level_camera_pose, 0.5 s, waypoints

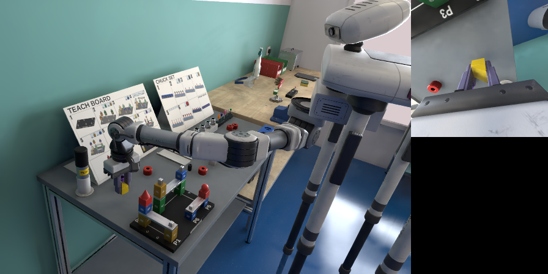R -208 638 782, -1 100 0, -62 0 -79, 27. Base. Camera 1579, 6 47 88, 99 -12 0
R448660445499600500438500421027 B500500500

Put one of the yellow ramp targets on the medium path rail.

R457631438500600501419500441000
